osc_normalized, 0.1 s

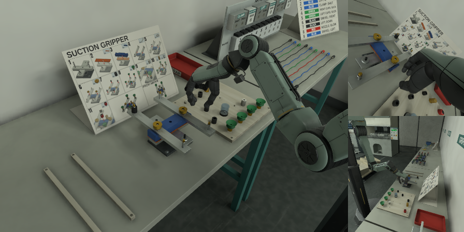R 205 -551 106, 3 -3 -100, 74 -67 4, 29, tips 20 32 149, 31 80 150, 8 81 150, -13 48 79. Base. Camera 611 143 669, -32 -71 -62, -93 36 6

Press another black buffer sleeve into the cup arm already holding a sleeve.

[-0.106, 0.014, -0.068, 0.004, -0.007, 0.091, 0.50, 0.000, 0.000, 0.000, 0.000, 0.000, 0.000, 0.000, 0.000, 0.000, 0.000, 0.000, 0.000, 0.000, 0.000, 0.000]
